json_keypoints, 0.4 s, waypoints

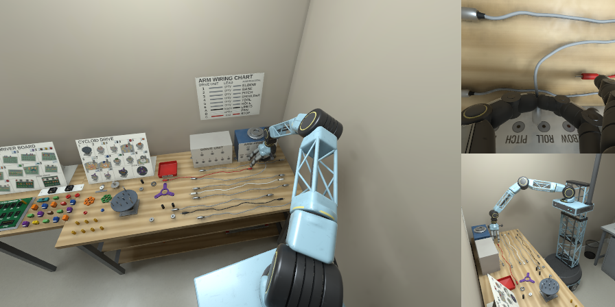R 830 -339 55, 11 2 -99, 17 98 3, 0, tips 0 -13 159, 30 95 176, 0 7 161, -30 95 176. Base. Camera 17 177 1075, 67 -22 -71, -31 -95 0
{"arm": {"points": [817.7, -341.1, 174.2, 828.6, -348.9, 54.5, 832.1, -329.2, 55.2], "thumb": [0.0, -12.9, 158.7], "index": [30.3, 95.4, 175.9], "middle": [0.0, 7.2, 161.3], "ring": [-30.3, 95.4, 176.2]}, "base": [0.0, 0.0, 0.000]}

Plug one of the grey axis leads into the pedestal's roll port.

{"arm": {"points": [825.4, -333.4, 169.7, 833.9, -340.3, 49.8, 837.2, -320.6, 50.6], "thumb": [0.0, 6.0, 145.5], "index": [30.3, 95.1, 176.1], "middle": [0.0, -21.8, 139.1], "ring": [-30.3, 95.2, 176.3]}, "base": [0.1, 0.0, 0.000]}
